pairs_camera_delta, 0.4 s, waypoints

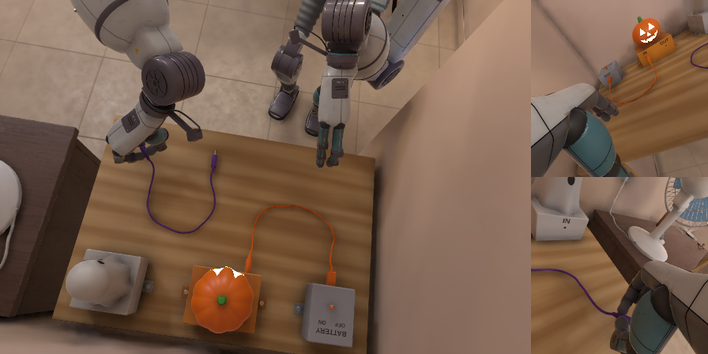R -275 -53 789, -8 27 96, -92 35 -17, 0, tips 24 44 132, 27 69 135, 9 56 78. L 129 -100 814, -8 46 89, -8 -89 45, 119, tips 21 14 152, 30 -130 154, 6 -130 154. Base. Camera 793, 9 -30 -95

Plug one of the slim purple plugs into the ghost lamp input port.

R: position x=-3 y=+19 z=-16 rotation rx=+5.2 ry=-6.2 rz=-30.4 grip=+1 thumb thumb_x=+1 thumb_y=+12 thumb_z=-5 index index_x=+2 index_y=-12 index_z=-7 middle middle_x=+0 middle_y=-1 middle_z=+1 | L: position x=+0 y=+0 z=+0 rotation rx=+0.0 ry=+0.1 rz=+0.0 | base forward=+0 left=+0 turn_left=+0.0
